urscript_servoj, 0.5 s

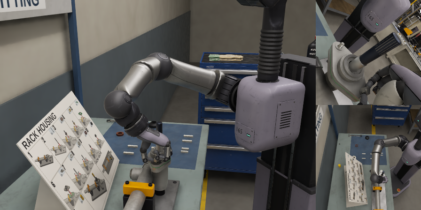R joints 114 13 64 71 -26 -94 -112, 440 29 138, 0 0 -100, -94 35 0, 6, tips 14 23 91, 15 48 92, 6 36 63, -9 34 56. Torso joints 735. Base. Camera 782 759 572, -41 -86 -31, -90 43 -1
servoj([1.9935, 0.2352, 1.1181, 1.2471, -0.4601, -1.6327, -1.9490])
rq_move(236)
set_thumb([0.014, 0.023, 0.091])
set_index([0.015, 0.048, 0.092])
set_middle([0.006, 0.036, 0.063])
set_ring([-0.009, 0.034, 0.056])
set_torso([0.735])
set_base([0.000, 0.000, 0.0000])

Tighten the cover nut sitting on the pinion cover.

servoj([2.1005, 0.4105, 1.0254, 1.4903, -0.3835, -1.2296, -1.5206])
rq_move(255)
set_thumb([0.015, 0.031, 0.088])
set_index([0.017, 0.042, 0.088])
set_middle([0.006, 0.037, 0.058])
set_ring([-0.009, 0.034, 0.053])
set_base([0.000, 0.000, 0.0004])
